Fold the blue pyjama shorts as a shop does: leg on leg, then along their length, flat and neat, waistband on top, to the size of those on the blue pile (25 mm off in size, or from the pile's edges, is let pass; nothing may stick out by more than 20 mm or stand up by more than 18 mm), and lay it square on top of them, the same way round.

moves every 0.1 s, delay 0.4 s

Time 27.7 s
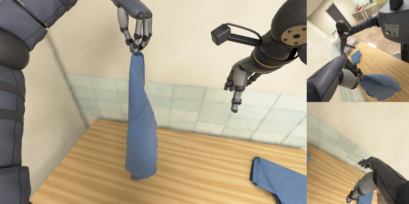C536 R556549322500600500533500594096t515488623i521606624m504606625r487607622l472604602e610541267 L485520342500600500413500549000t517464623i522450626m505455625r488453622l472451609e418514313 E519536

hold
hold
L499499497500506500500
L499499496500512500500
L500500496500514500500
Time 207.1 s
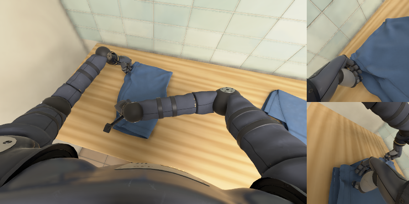C561 R461645311501600499437501577024t515527625i521566625m504566625r487567622l473569610e557586298 L457646388500600500443500418003t515462624i521444625m504444625r487443621l473441609e409598297 E509560

hold
L499503500i499499501
Lm500498501
R500501499
R500502499 Lt500501500i500498500
R500503498 L499504500
R500503496
R500502494 Li500497501m500498501
R500503494
R499503493 Li501497501
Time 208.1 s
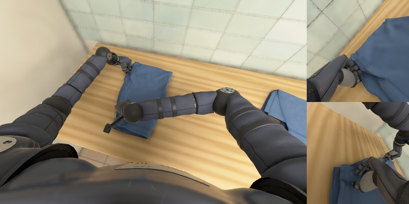C561 R461645310501600499437501577024t515527625i521566625m504566625r487567622l473569610e557587298 L457646388501600500443500418003t515462624i520445626m504444625r487443621l473441609e409598297 E509560

R499503491
R500503492
R500502493 Lm500497501
Rt502497500i501499500
hold
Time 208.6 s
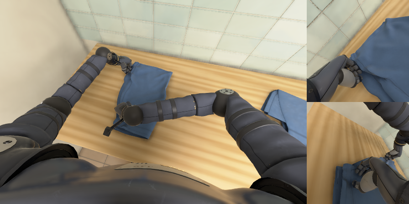C561 R461646308500600499437501577023t514528624i521567625m504567625r487567622l473569610e557588297 L457646388500600500443500418003t515463624i521444625m504444625r487443621l473441609e409598297 E509560

hold
Rt502497501 Li500497501
R500501499t502492501i500505501m500504500r500505500l500505500 L500502499t499506501i500492501m500493501r500496500l500496500
R500493499500501500500t502481500i500515500m500514499r500512500l500513500e502505497 L500496499500500501500t499516500i500482500m500483500r500487500l499488500
R501485500500502500500t502476500i500520500m500519499r501512500l500515500e502503498 L499488500t499527499i499474499m501472499r500481500l500481500
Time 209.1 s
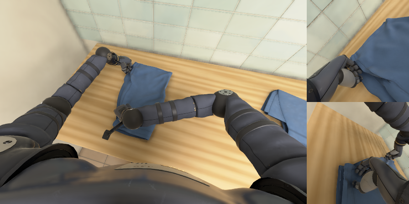C561 R461646305500600499437501577023t514528624i521566625m504567625r487567622l473569610e557588297 L457646388500600500443500418004t515462624i521444625m504444625r487443621l473441609e409598297 E509560

R502479502500503501500t501483500i500518499m500513500r500511500 L499481501500501500500t500523499i499468497m501475498r501484501l500483500
R504478503500505501500t499497500i500506499m500504500 L499480500t501513500i499484499m500486499r501487500l501488500
R507484504500508500500t499504500i500498500 L498484499i500498500m499498500r500492500l500494500
R510490505500510499500i500495500 L497489499500501500500i501506501m499503501l500495500
R513492506500511499500t499503500 L497492498t500499500i501505501
R516494508500511500500 L497493496r500499500
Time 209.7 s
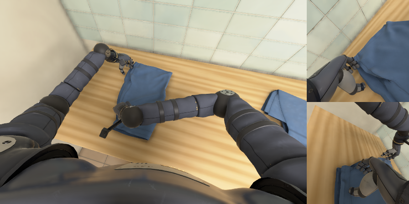C561 R461639305499600499440500580065t517506624i521587625m504584625r488580622l472584610e557588297 L457641388500600500442500419058t514488624i520414624m505416624r488424622l473421609e408597298 E509560

R520495509500511500500 L497494495i500501501
R524495510500511500500 L496495495500501501500
R527495512500511500500e519501497 L495495494
R530496513500511499500e521501496 L495496493
R534497514500511499500e525499496 L495496492
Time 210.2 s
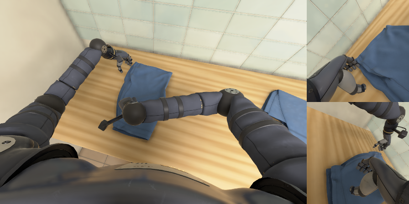C561 R469633308500600499457500590057t515511624i521582625m504583625r487582622l473584610e560587297 L455635386500600500441500419056t515489624i521417625m504418625r487418621l473415609e405595297 E509560

R537497515500511500500 L494496491500501500500
R540498516500511500500 L494497490
R543498518500511500500 L494498490
R546499519500511500500 L493498490
R547499519500510499500 L493499489
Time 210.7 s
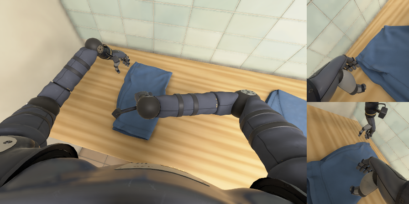C561 R485631316500600499477500597056t515511624i521582625m504583625r487582622l473584610e571586296 L452632383499600500440500420056t515489624i521417626m504418625r487417621l473415609e401595295 E509560

R540500516500508499500e528495487 L494499490500501500500
R529500512500506500500 L496500493
R516500506 L498500497
R505500502 L499500499
hold
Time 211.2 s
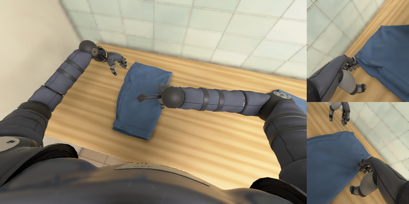C561 R510630326500600500497500600056t515511624i521582625m504583625r487582622l473584610e590582290 L449631377499600500440500420056t515489624i521417626m504418625r487417621l473415609e395594290 E509560

hold
R498500505500502500500t500502500i500498500m500498500r500498500l500498500 L504500496499499499500t500498500i500502500m500502500r500502500l500502500
R497501510500505501500t500506500i499497500m500499500 L509500493499498498500t500494500i500503500
R496502515501507502500t500502500i500498500m500498500 L513502489499497497500t500498500i500502500
R494502519501508503500t500507499i500496500m500498500 L515503487498497497500t500492499i500503499m500502500
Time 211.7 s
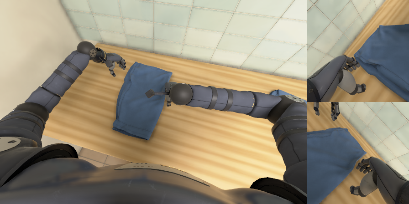C561 R516630328499600499501501600056t515511624i521582625m504583625r487582622l473584610e596582287 L448631376499600500439500421056t515489624i521417626m504418625r487417621l473415609e394594289 E509560

R493503519501509503500t500498500i500500501m500499500 L516503487498497497500t500502500i500500499m500501500
R493505517501509503500t500498500i500501500 L516505487498496497500
R493506516501508503500 L515506488498496497500i500499500m500499500
R492507515501507503500 L514507489498497498500
R491510514e487501506 L515510490
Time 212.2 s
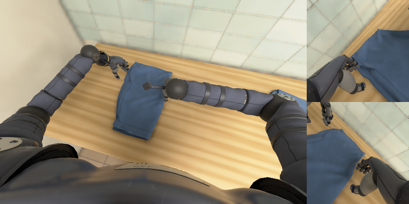C561 R513631336496600500512500599048t515517624i521579625m504580625r487581622l473582610e592583289 L454632370504600498443500418047t515483624i521421625m504420625r487419621l473417609e394596287 E509560

R490514512e488495508 L514514491
R494516507500501500500e491499504 L509516494500500499500
R498517503e495504500 L504516497
R499516500e498503499 L501513499
R500512500e499499501 L500509500
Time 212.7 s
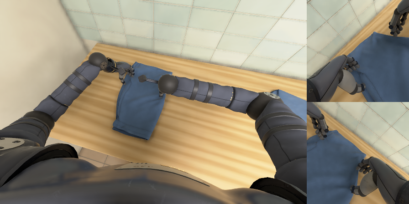C561 R509636344492600502524500597052t515514624i521580625m504580625r487581622l473582610e584585292 L462637364507600495447500415052t515487624i521420625m504419625r487419621l473417609e396600284 E509560

R500507500 L500505500
hold
hold
hold
R501501499 L500501500
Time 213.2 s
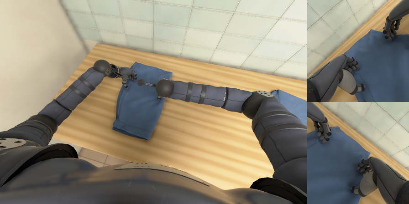C561 R507644346492600502524500597052t515514624i521580625m504580625r487581622l473582610e581585293 L464644363508600495447500415052t515487624i521420625m504419625r487419621l473417609e398603282 E509560

R500503500 L500502500
R500503500 L500503499
R500503500 L500503499
R500503500 L500502500m500501500
R499503500 L500502500
R499503500 L500502500
R500503500r501501500 L500503500
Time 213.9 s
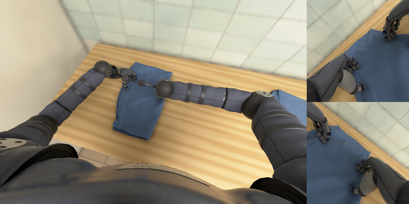C561 R507645346492600502524500597052t515514624i521580625m504580625r487580622l473582610e581585293 L464645363508600495447500415052t515487624i521420625m504419625r487419621l473417609e398604282 E509560

Rm500500501
Lm500500501
hold
hold
Rt500505500i500495500m500495500r500495500l500497500 Lt500495500i500505500m500506500r500505500l500505500
